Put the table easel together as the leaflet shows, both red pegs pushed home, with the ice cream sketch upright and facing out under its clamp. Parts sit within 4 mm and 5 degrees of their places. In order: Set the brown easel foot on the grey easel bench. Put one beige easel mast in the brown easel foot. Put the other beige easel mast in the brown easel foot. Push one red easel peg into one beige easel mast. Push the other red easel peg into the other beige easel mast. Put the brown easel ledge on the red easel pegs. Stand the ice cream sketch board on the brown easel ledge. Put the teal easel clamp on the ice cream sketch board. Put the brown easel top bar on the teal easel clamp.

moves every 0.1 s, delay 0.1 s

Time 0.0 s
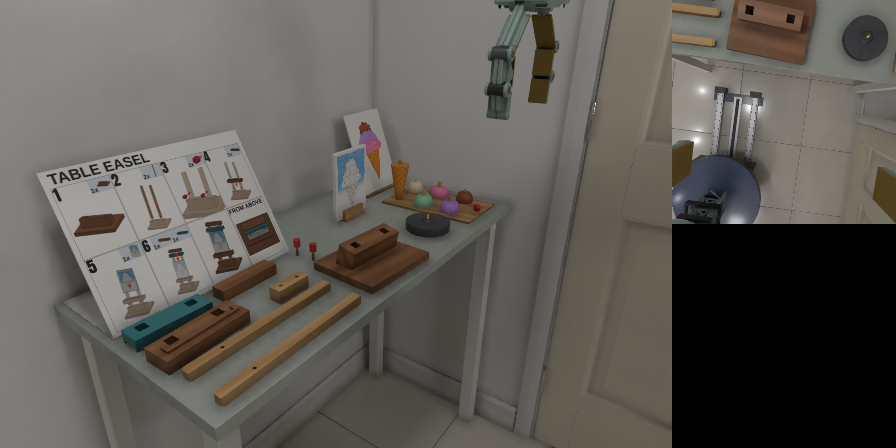C523 R576536453500600499564500577176e605374369

hold
R498501501500499500500
R494504503500496500492
R490506504501493500500
R486508505501491500494
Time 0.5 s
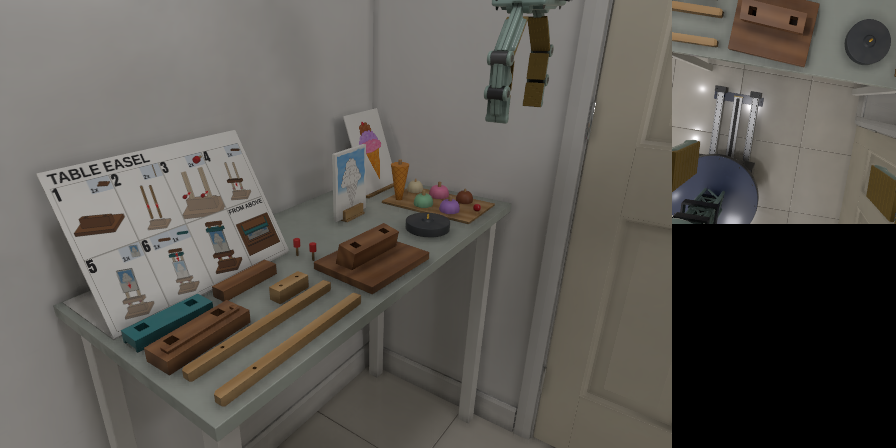C523 R575537454500600500561500580168e605375370

R483510506502488500500
R480513509502485501493
R478514510503483501500
R476514510503483501493
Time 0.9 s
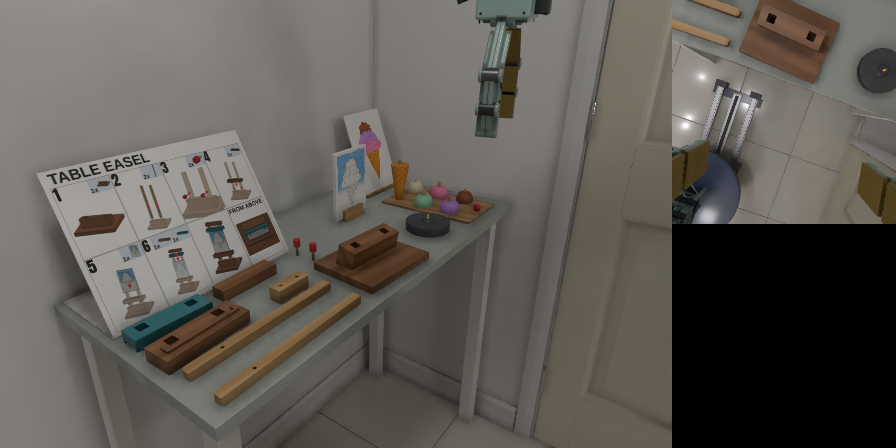C523 R566543457500600502541498591154e599378376

R476513510503483501500
R476514511503483501493
R477514510503483501500
R476515509503484502493
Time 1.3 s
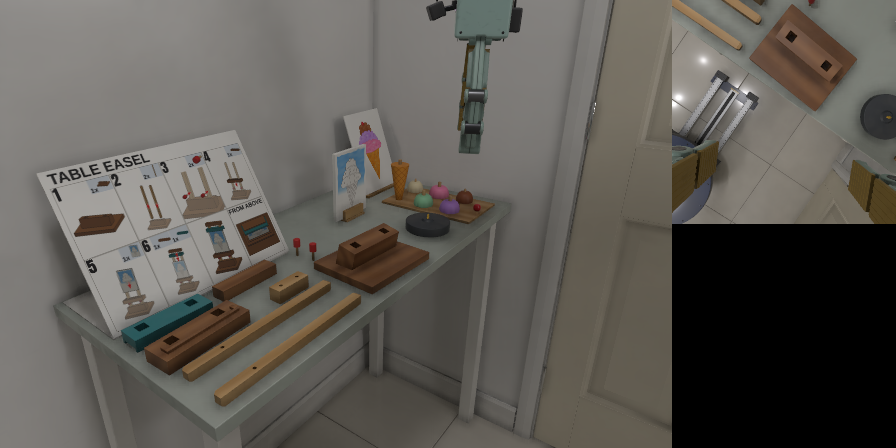C523 R557548461500600505519495598138e594381380

R477515509503484502500
R478514510503483501493
R478514511503483501500
R477514510502483502493
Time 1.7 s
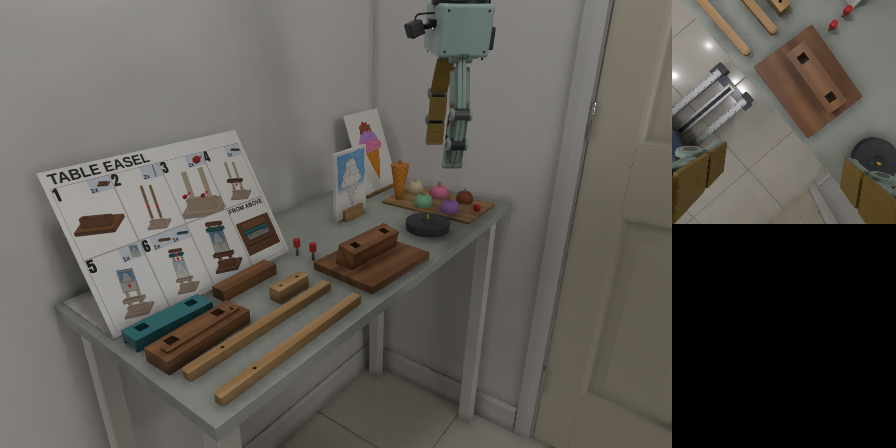C523 R547555466498600508493492599123e588385386

R477515510502483502500
R477514510503484502493
R476515509503484501500
R476514509503483501492
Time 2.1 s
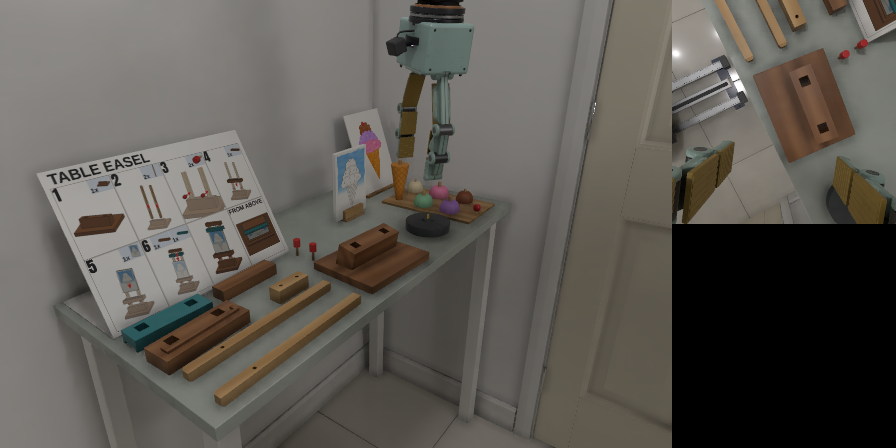C523 R538561470495599509469490594108e582390392

R476515510503483501500
R478514510503483502493
R477514509503483502500
R476514510503484502495
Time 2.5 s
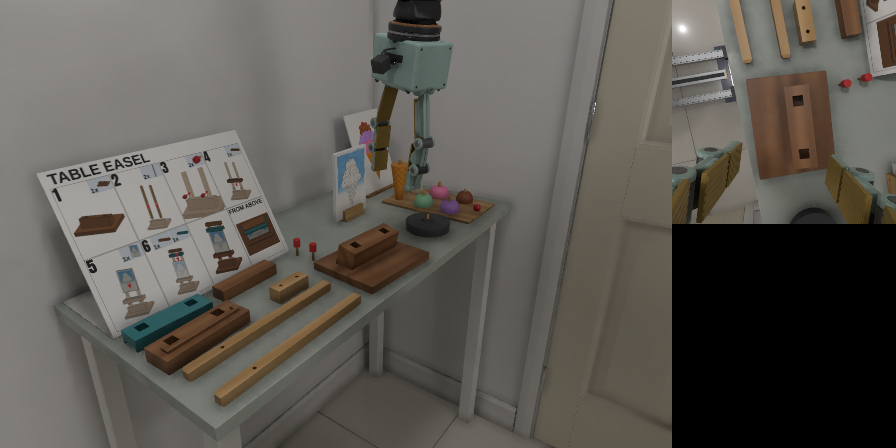C523 R528568474492599511445487583093e575395397

R479513509502485501500
R483511508502487501497
R487508506502490502500
R490507504502493502500
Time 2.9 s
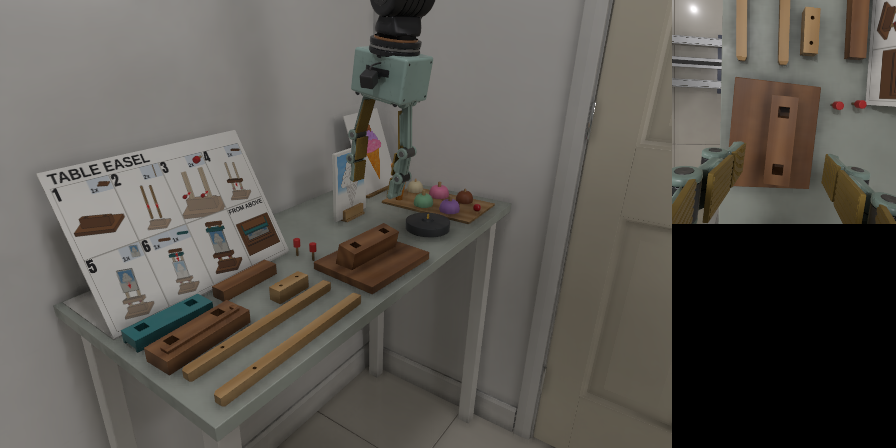C523 R519573478490599511429485569085e570401402

R494504503501496501500
R497501501
hold
hold
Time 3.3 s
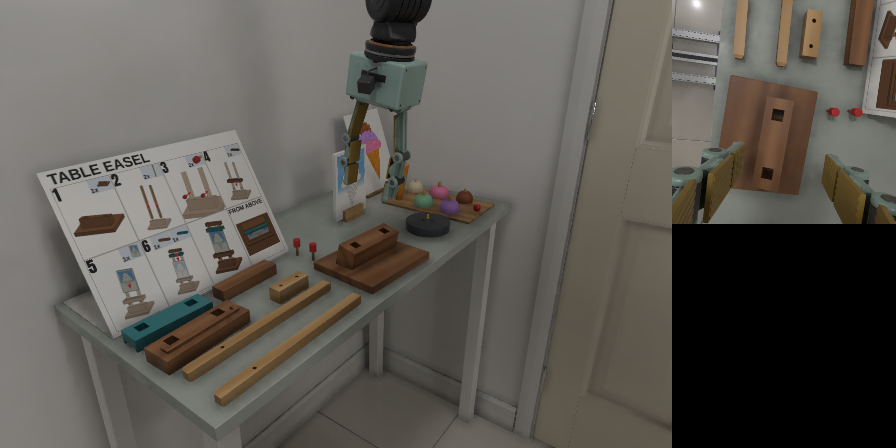C523 R517574479488599511426484565085e568402403

R500501500500500501503
R501506500
R502513500501501501492
R502522499
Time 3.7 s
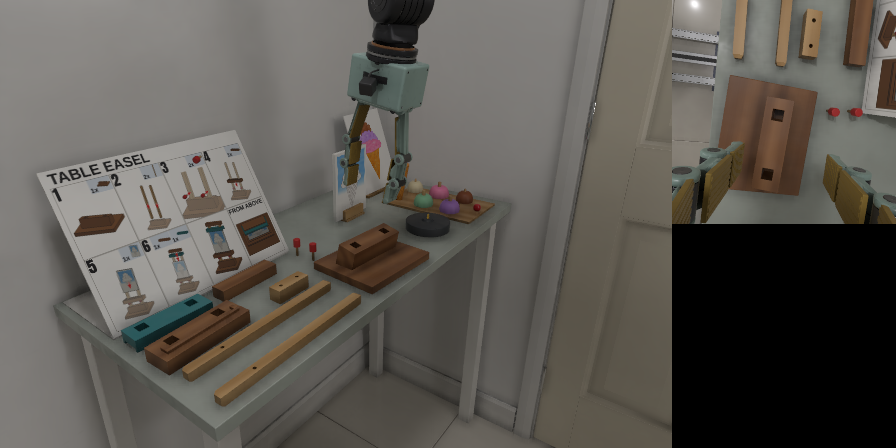C523 R517576479487599512426483565088e568403404

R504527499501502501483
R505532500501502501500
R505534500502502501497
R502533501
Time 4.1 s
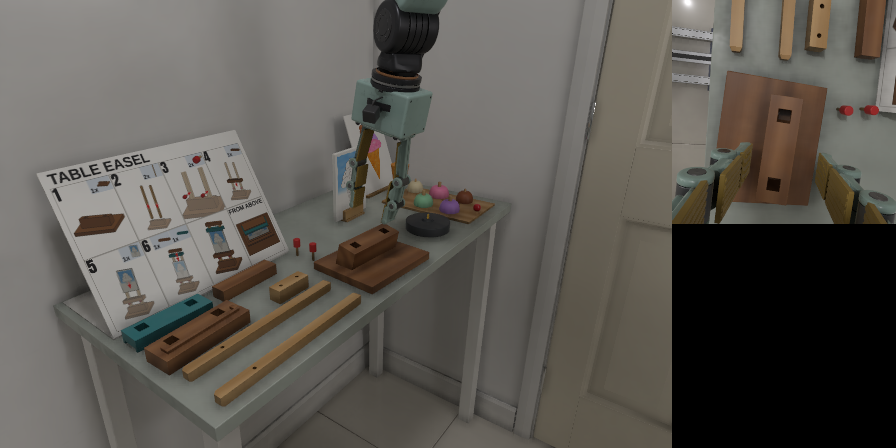C523 R519588479486598513428481566069e566408409

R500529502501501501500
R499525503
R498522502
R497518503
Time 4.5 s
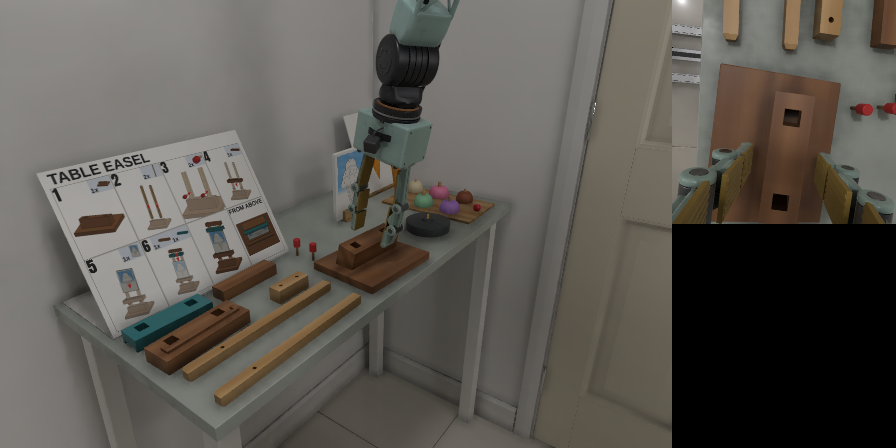C523 R518602480486598514429480567069e562417417

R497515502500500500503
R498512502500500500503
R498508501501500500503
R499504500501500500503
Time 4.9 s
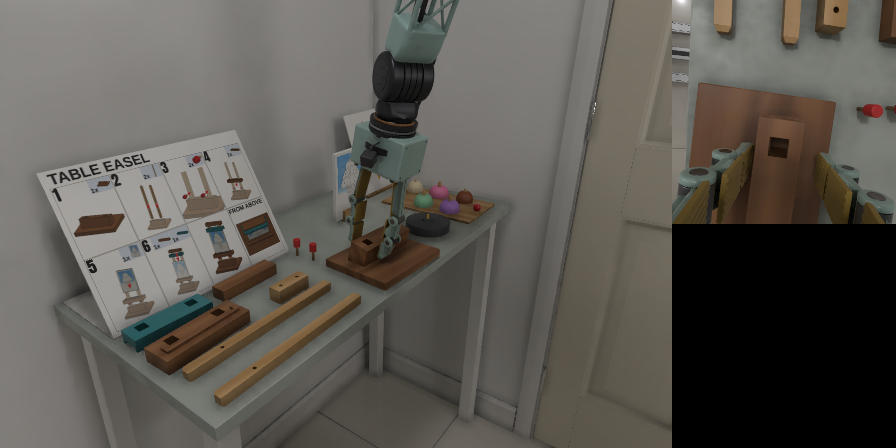C523 R517607481486598514429480567072e559421420

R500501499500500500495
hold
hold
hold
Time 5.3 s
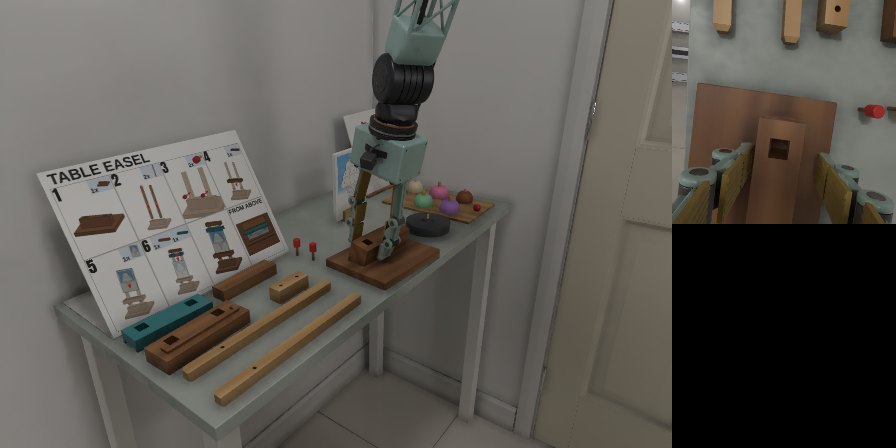C523 R517607481486598514429480567067e559421420

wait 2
R502500501
R504500502
R507500503
R509500504
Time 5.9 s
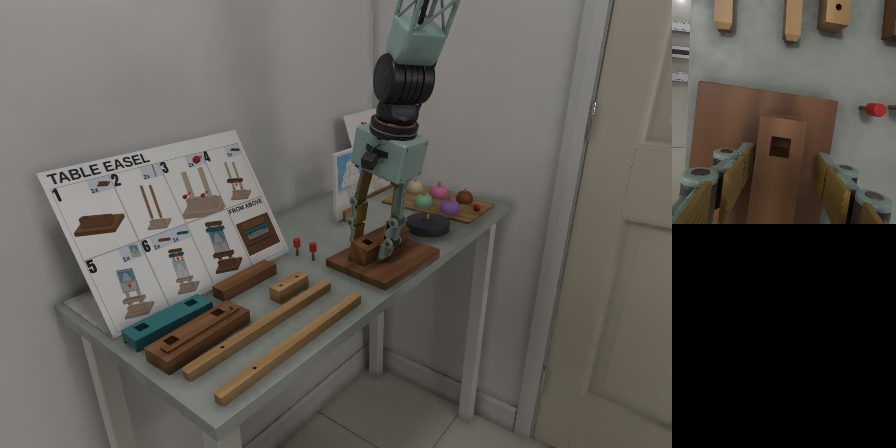C523 R518607481486598514429480567067e560421420

R510499505
R509499505
R507500504
R506501503
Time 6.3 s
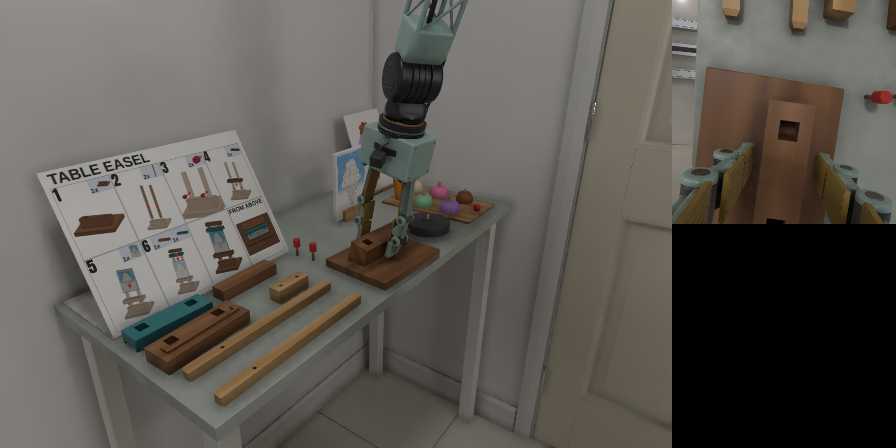C523 R522607483486598514429480567067e563421422

R504501502
hold
hold
hold
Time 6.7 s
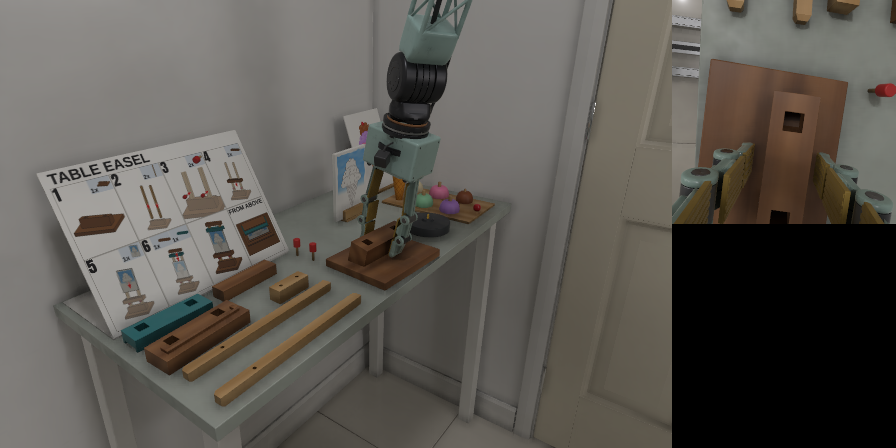C523 R524607484486598514429480567067e564421422

R500500500500500500460
R500500500500500500460
R500500500500500500460
R500500500500500500460
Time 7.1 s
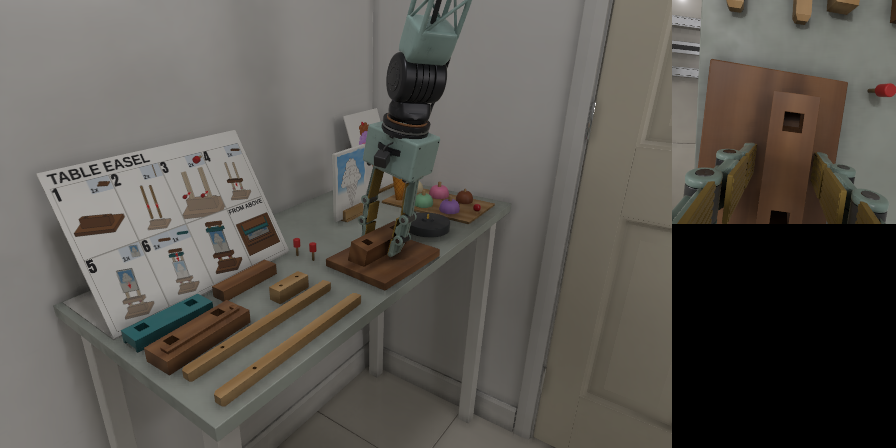C523 R524607484486598514429480567048e564421422

R501500499500500500460
R501500499500500500490
R501500499500500500490
R500500500500500500490
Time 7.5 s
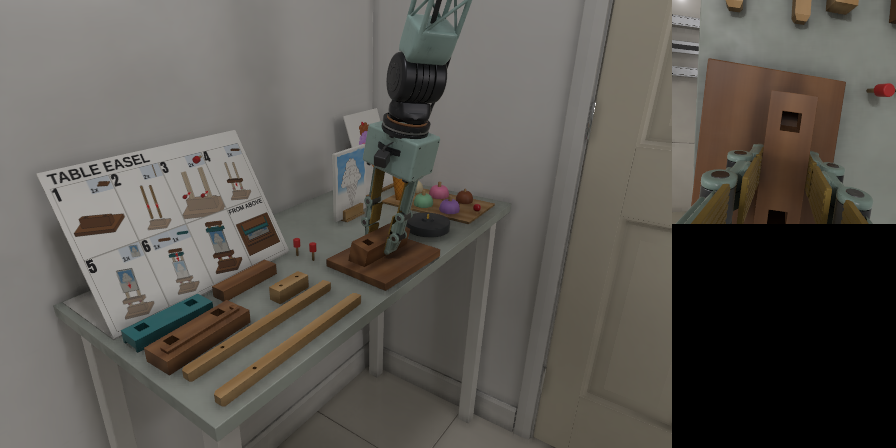C523 R524607484486598514429480567043e564421422

hold
R500500500
hold
hold
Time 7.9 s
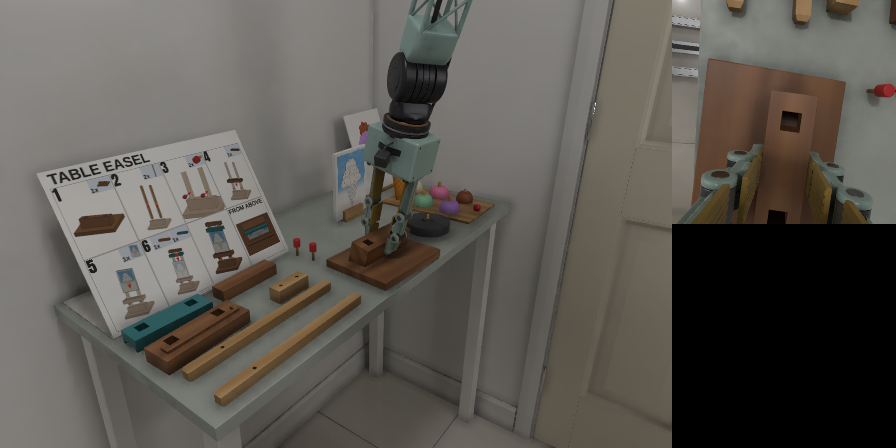C523 R524607484486598514429480567043e564421422

hold
R500498500
R500494501
R500489502
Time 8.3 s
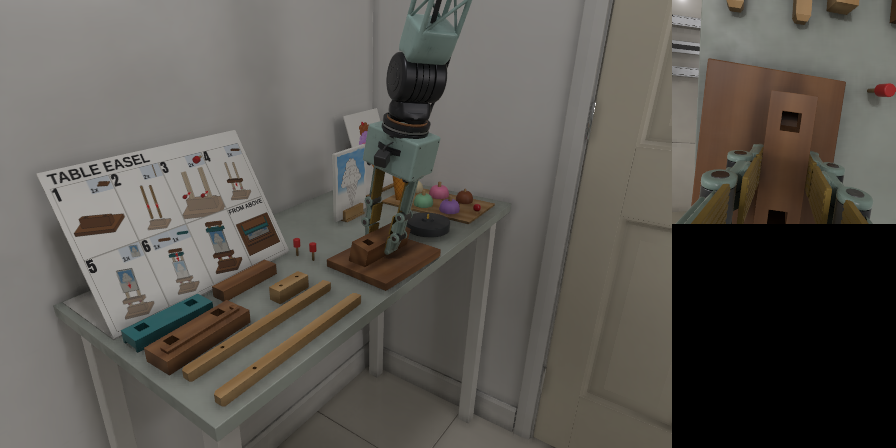C523 R524607484486598514429480567043e564421422

R500485502
R500484502
R501482502
R501485501
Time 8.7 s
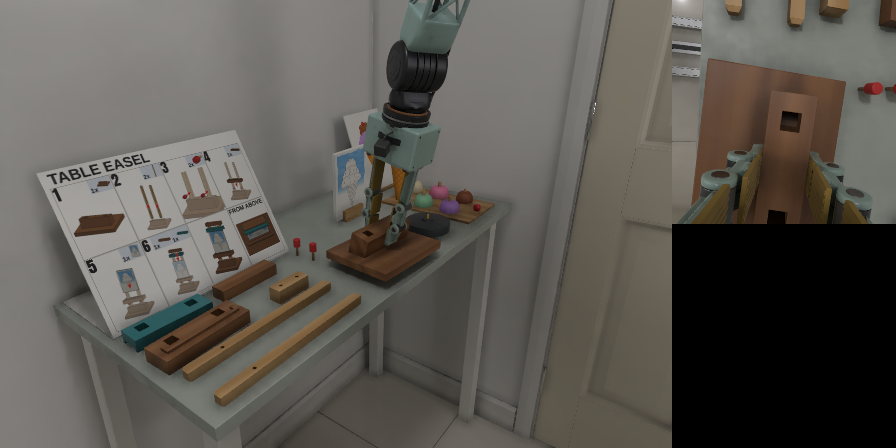C523 R524601485486598514429480567043e566417419

R500490500
hold
R500497500
hold
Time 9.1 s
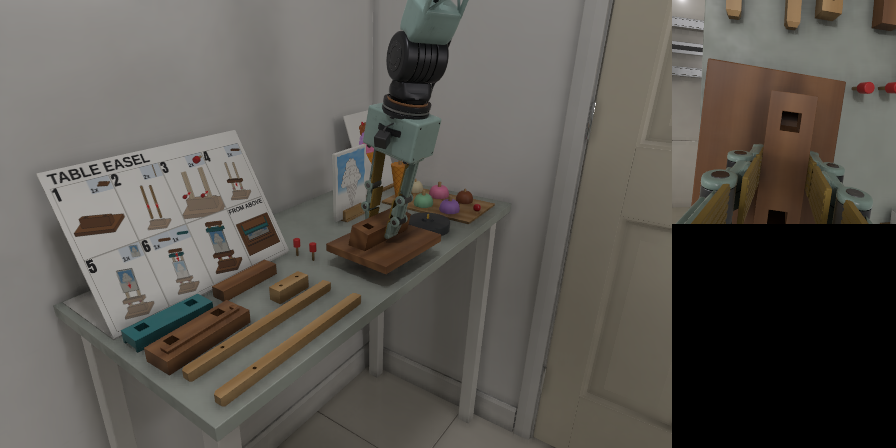C523 R524599485486598514429480567043e566416418

hold
R501498500500503500500
R501498500500506500500
R501498500500509500500
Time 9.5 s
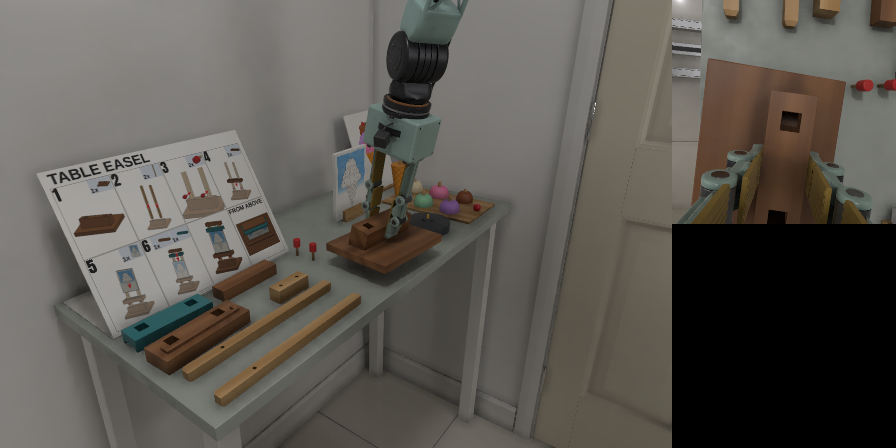C523 R524599485486598515432480570043e566416418

R501498500500511500500
R501498501500514500500
R501498501500517499500
R501498501500519499500
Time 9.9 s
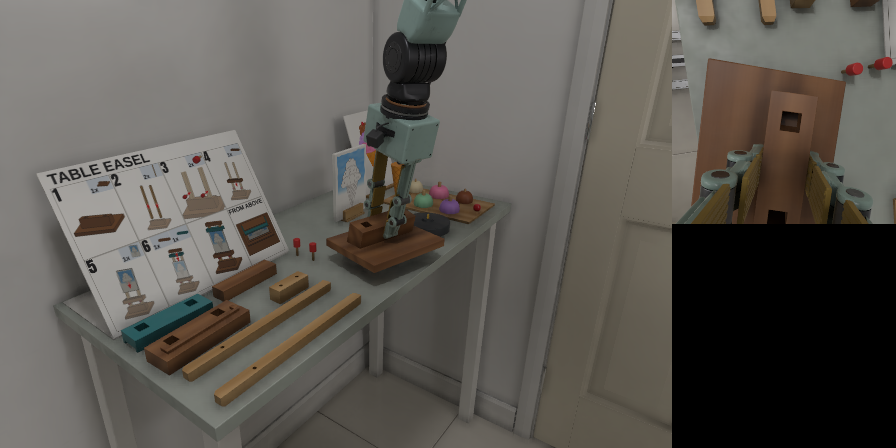C523 R524599485489598517445480581043e565415417

R500498501501518500500
R501498501501518500500
R501498501500518500500
R501498501500519500500
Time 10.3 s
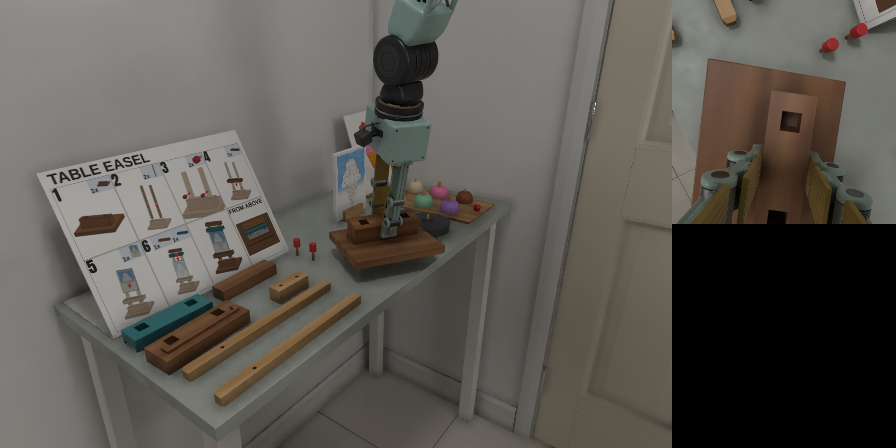C523 R525598486495598520473479594043e562416416

R501499500500519500500
R501498500500518500500
R502498501500518499500
R502498501500518499500
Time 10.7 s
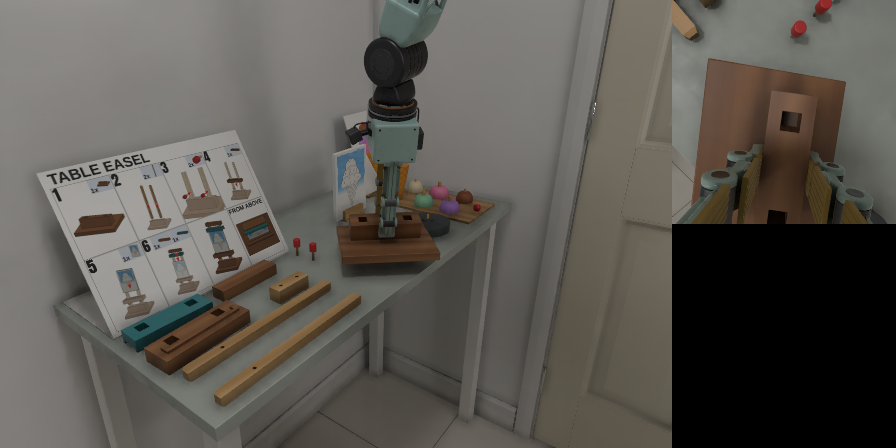C523 R525599486500598520498480598043e560416415

R501498501501518500500
R502498500501519500500
R502498500500519500500
R501499500500518500500
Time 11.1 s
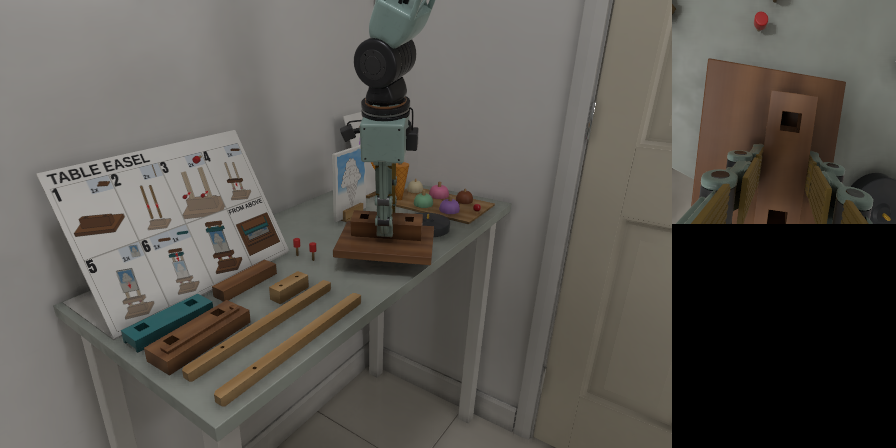C523 R526598486506598520526479594043e558417415

R501499499500518500500
R501498499501518500500
R501498500500518500500
R501498500500518500500
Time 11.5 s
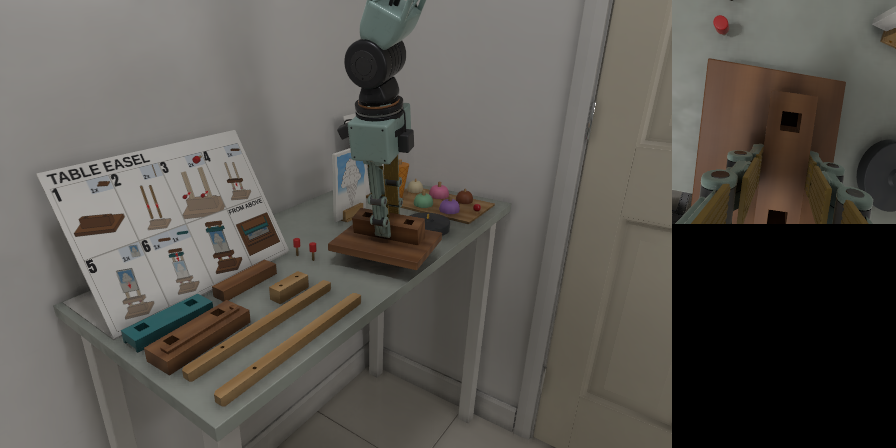C523 R526599486512598517551479584043e556419415

R501499500500518500500
R501498499501518500500
R502498500501516500500
R501499500500510500500
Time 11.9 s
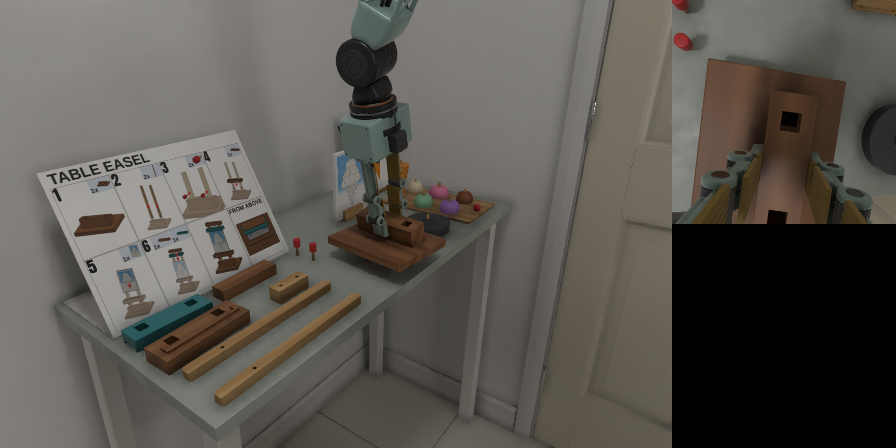C523 R527598486517598513574479564043e554422417

hold
R500498500500500501500
hold
hold
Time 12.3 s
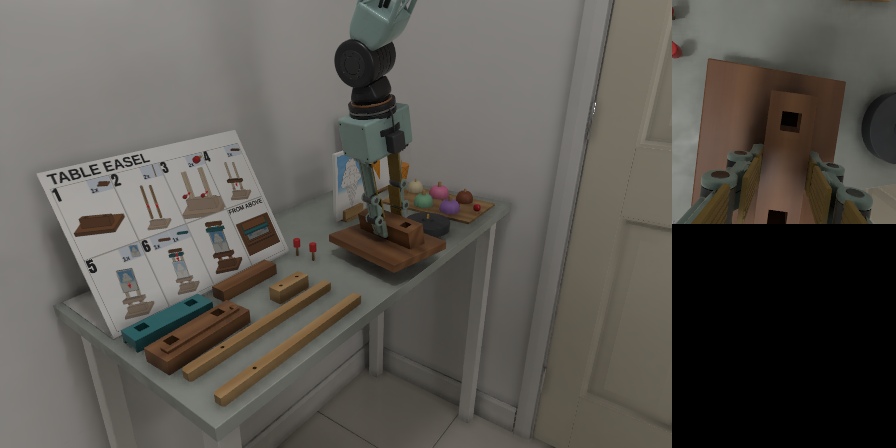C523 R527599486516598512576480562043e554422417

R500498500500508500500
R501498500500516499500
R501498500500519500500
R501499499500519500500
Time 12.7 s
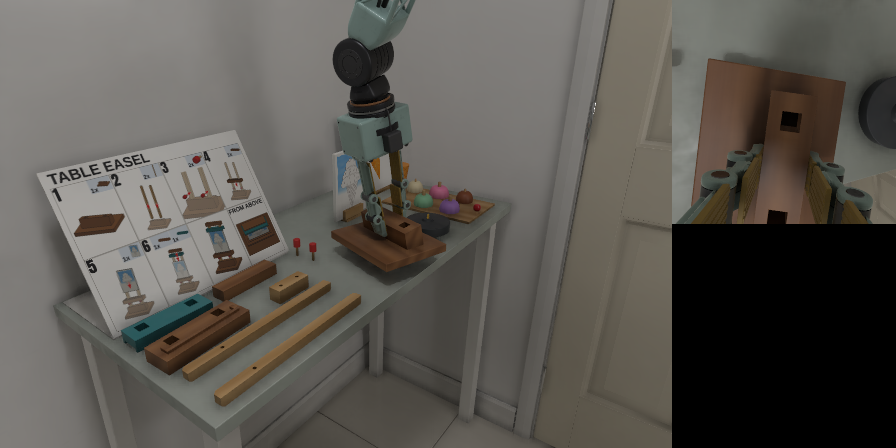C523 R527598486518598509584479549043e554423418

R501498500500518500500
R501498499500518500500
R501499499500518500500
R500499499501518501500
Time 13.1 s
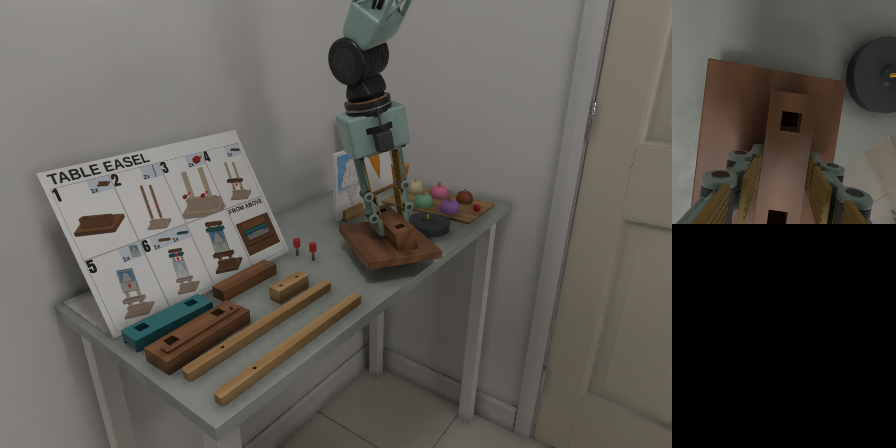C523 R528598486521598504595479523043e553425420

R500499500500518500500
R500498500500518500500
R500498500500518500500
R501498499501518500500
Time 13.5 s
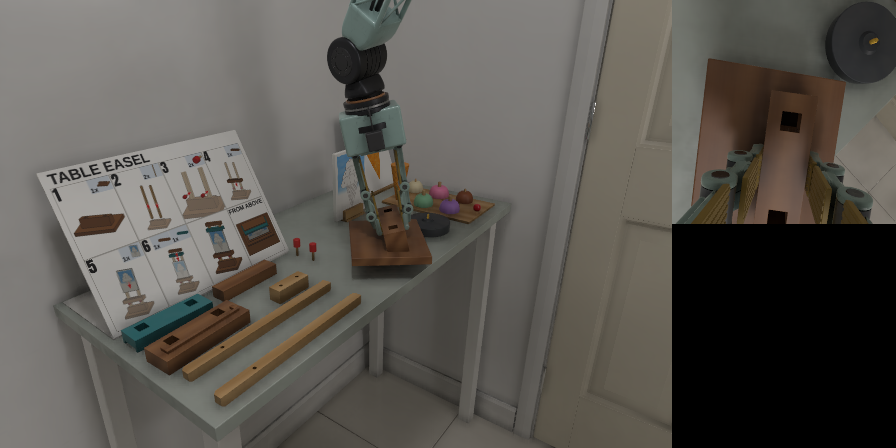C523 R527599486521598498598479496043e553427422

R501497500501518500500
R501498500500518501500
R501498500500518501500
R501499500500518500500
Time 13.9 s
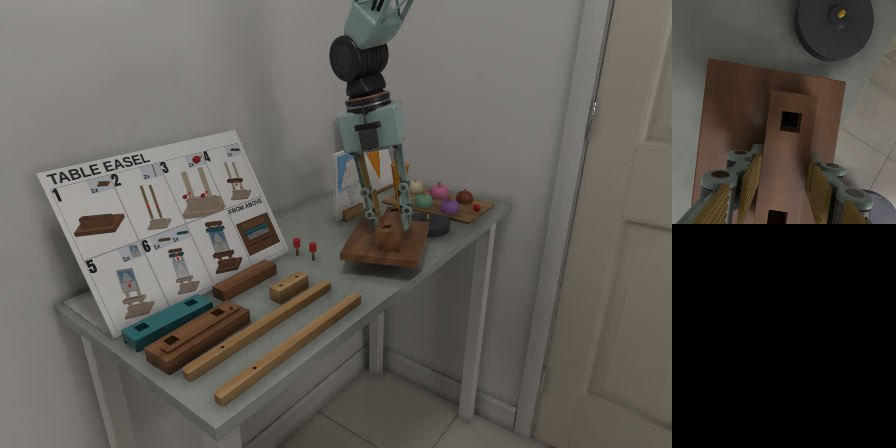C523 R528598486519598493593479469043e554429424

R500501500500518500500
R500504501500517500500
R500508503500512500500
R500511504500506501500
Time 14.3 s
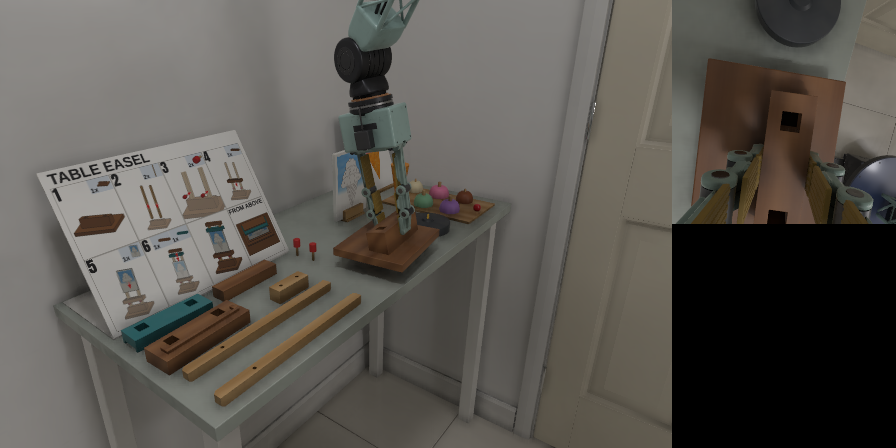C523 R528601487517598488580479444043e556432428

R501512504
R501511503
R500507502
R500503501
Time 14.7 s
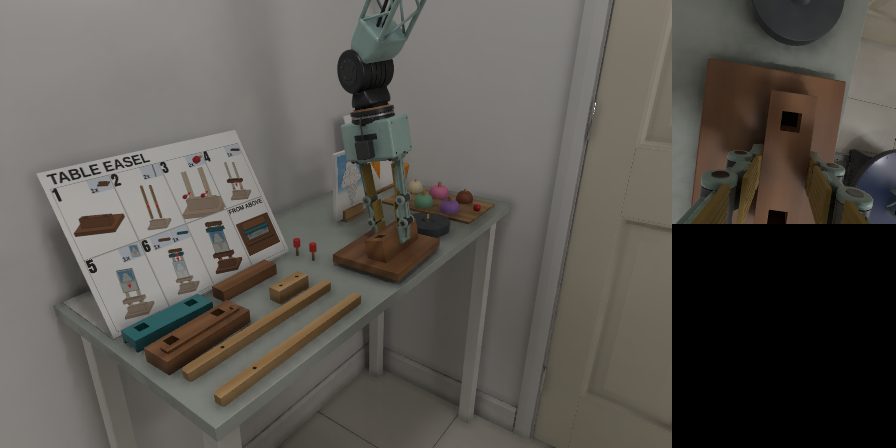C523 R528606488516598487580479443043e555435430

R500500500
R501500500
R500500500
hold
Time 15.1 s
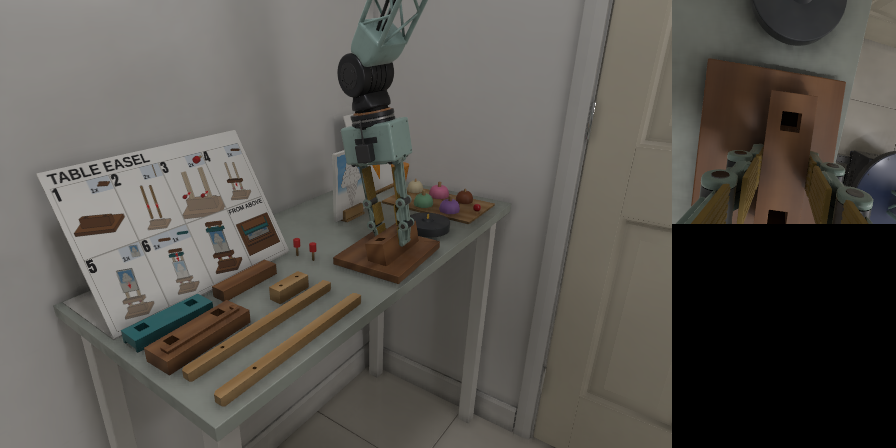C523 R528607488516598488580480443043e555436431

hold
hold
R501500500500500500518
hold
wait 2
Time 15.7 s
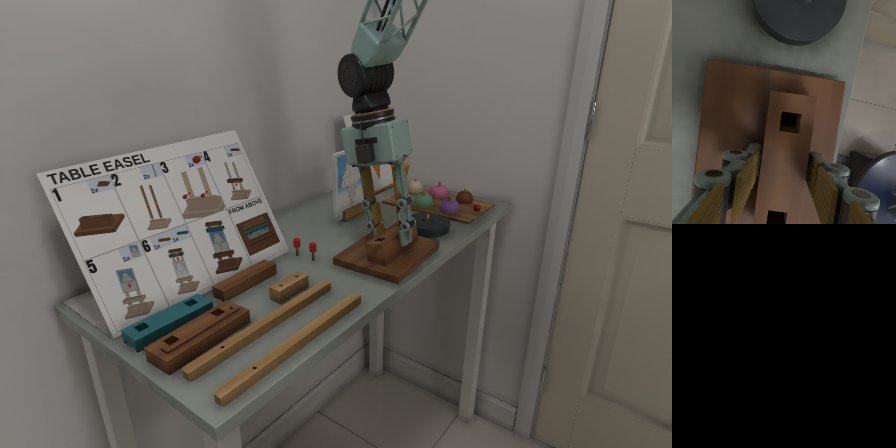C523 R528607488516598487580480443059e555436431

hold
hold
R499496501
R498491501
R497484502
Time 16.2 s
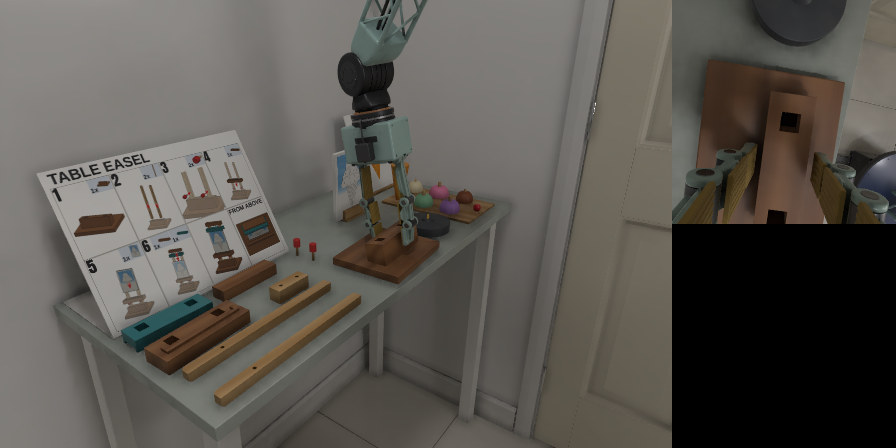C523 R528605489516598488580480443062e555435430

R497479502
R496474503
R493471501499500500503
R487471491498501502503
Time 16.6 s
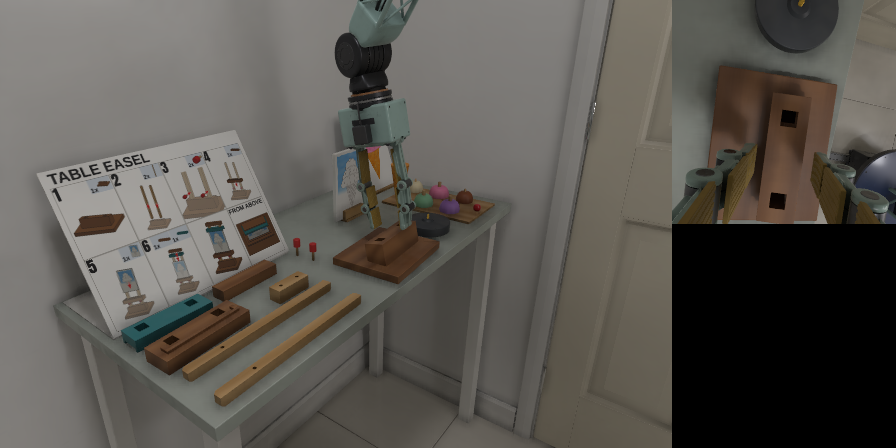C523 R527596490516598488580480443062e556432428

R482475480497501504497
R479484469496501505500
R478491462494502506497
R476496458493502507500
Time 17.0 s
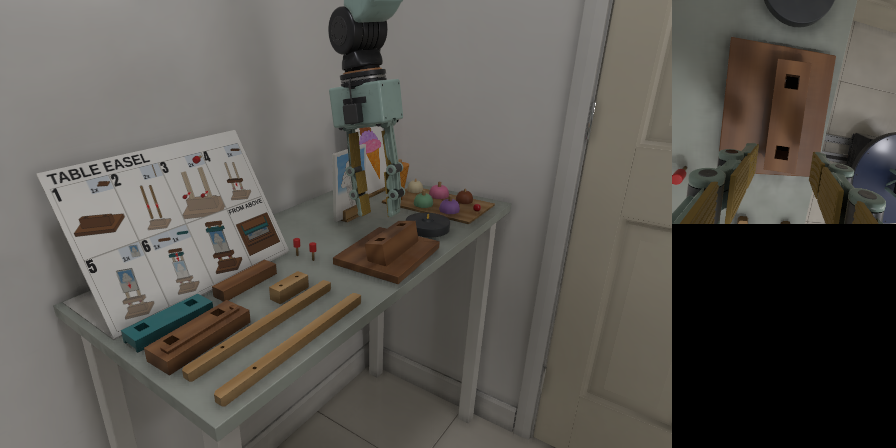C523 R519587480510598484580483443056e557424421

R476496457493501508500
R476496457493502508500
R477494457493502509495
R478494457493502509500
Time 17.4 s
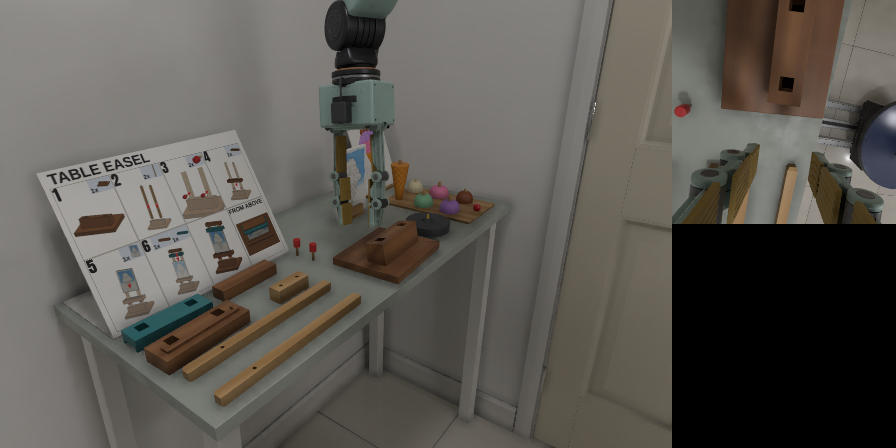C523 R507585459498597476580487442052e555417413

R478494457493502508500
R477495458493502508500
R476496457493502509496
R476496459493501509500
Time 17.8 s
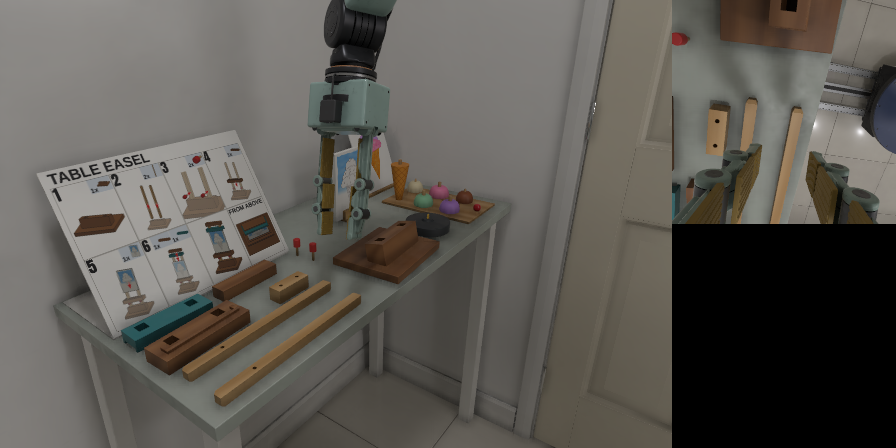C523 R497582441487594469580492441048e554412406

R476496459493501509497
R478495457493502508500
R479495455493502508500
R477496456493502509500
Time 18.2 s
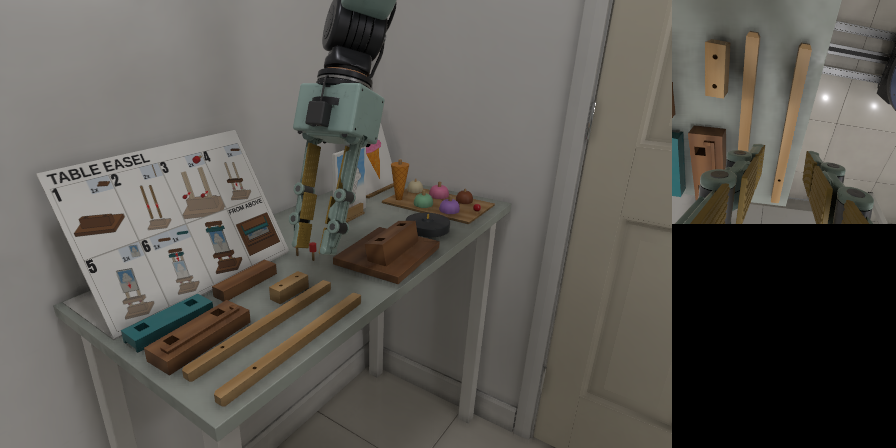C523 R488580425478590464580495440045e553410402

R476496459493502509496
R479495465493501508500
R483496470494501506500
R488497478495501505500
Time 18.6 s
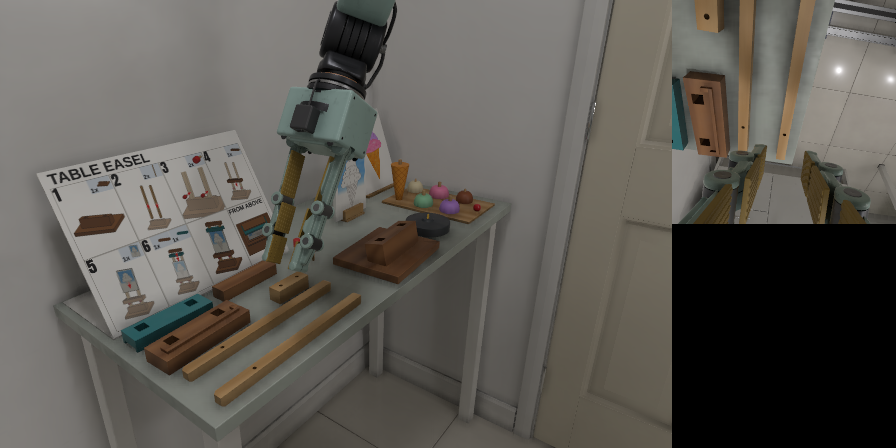C523 R478578408467584457579499438041e549408396

R492498484496501504500
R496500492
hold
hold
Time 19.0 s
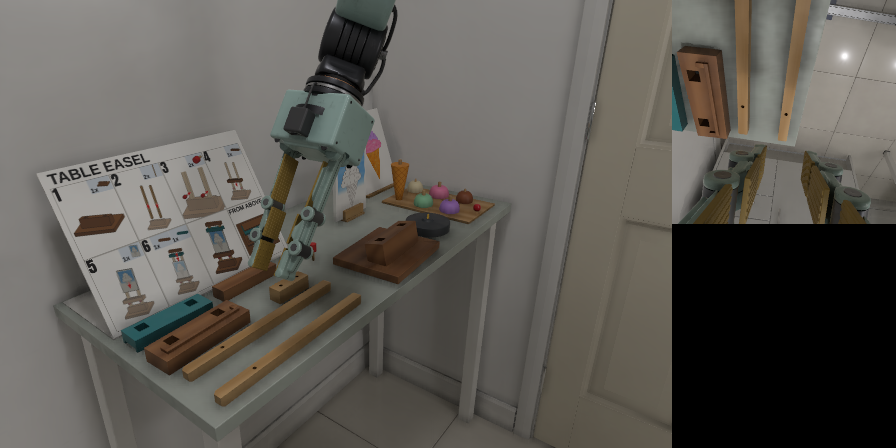C523 R476578403464582455578500438041e548408395

hold
hold
R500504500e500504501
R500511500e501511500
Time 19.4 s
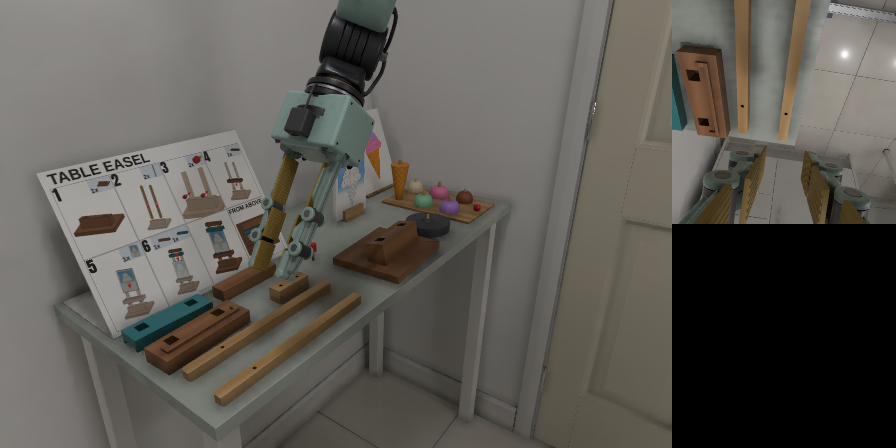C523 R476578403464582455578500438041e548408396

R500519500e500519500
R500525500e499524502
R500526500e498524502
R500524500e499523502
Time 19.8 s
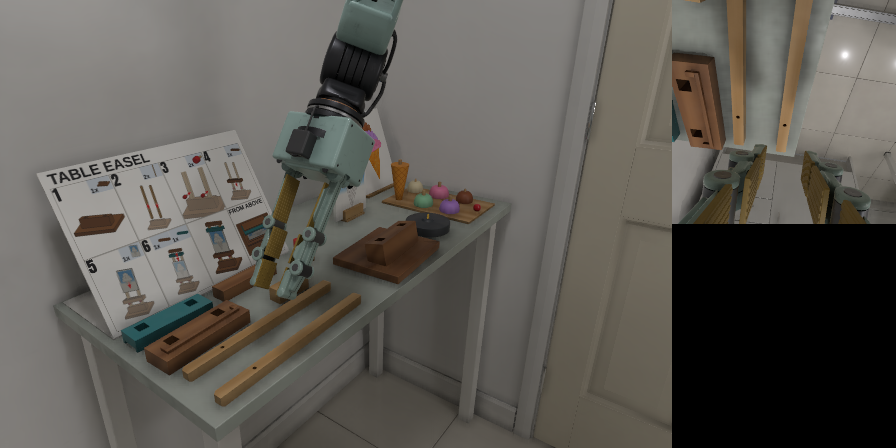C523 R476589403464582455578500438041e548418397

R500520500e500520500
R500519500e501519500
R500520500e501519500
R500520500e500520500
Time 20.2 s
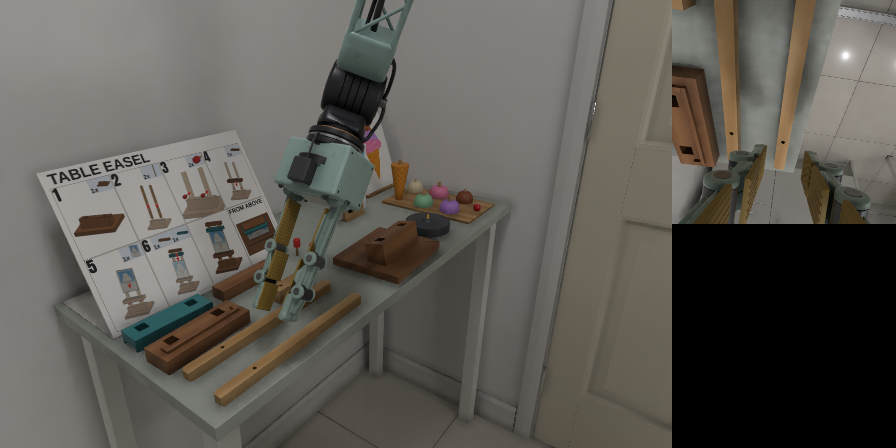C523 R476597403464582455578500438041e548427397

R500518500e501519499
R500513500e503515496
hold
hold
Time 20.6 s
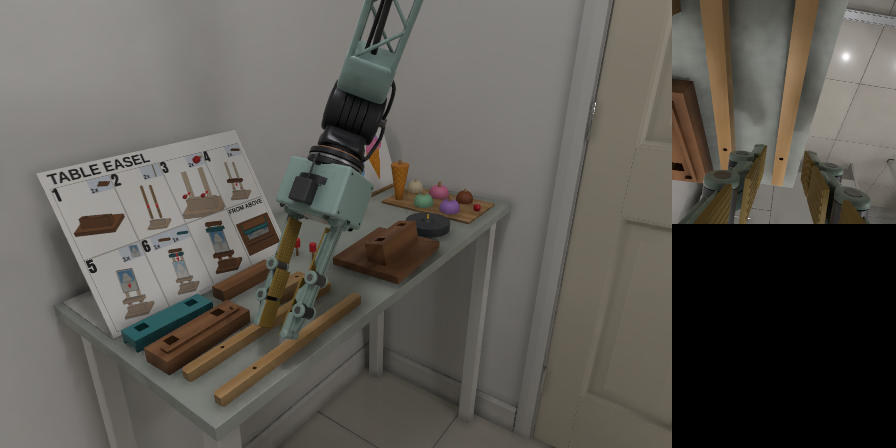C523 R476603403464582455578500438041e548433396

hold
hold
hold
R500503500
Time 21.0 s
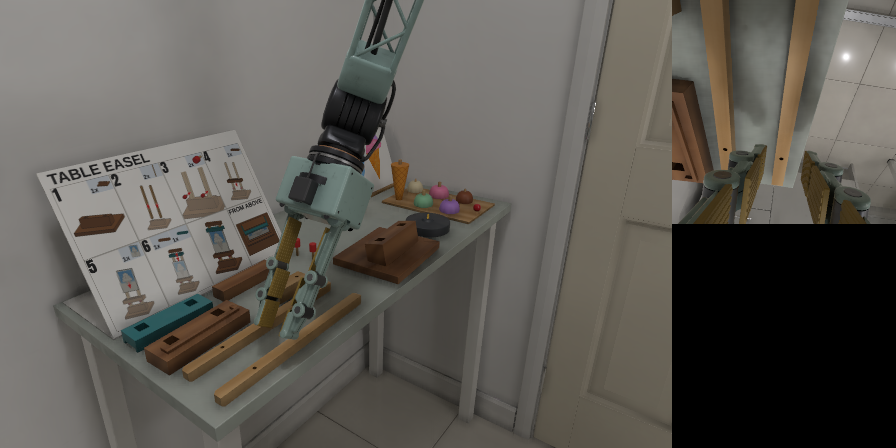C523 R476603403464582455578500438041e548433396

R499505499500500500503
R498508498
R498511497500500500496
R497515497
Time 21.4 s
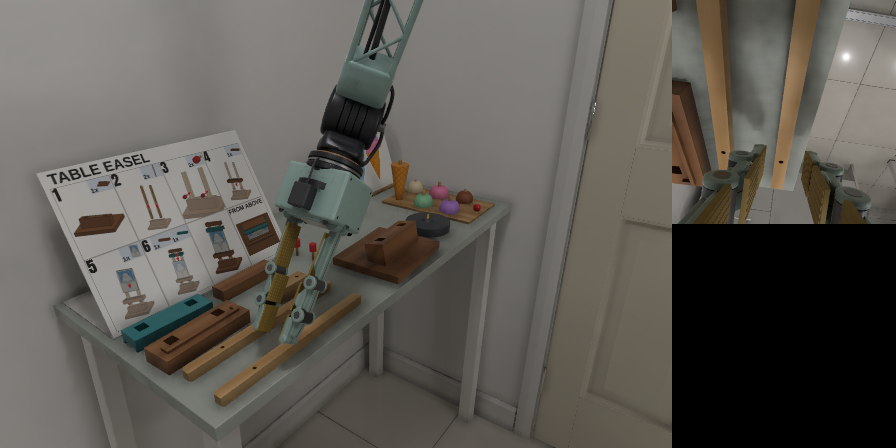C523 R475605403464582455578500438044e547434397

R496516496500500500491
R496514496
R497512497
R499510498
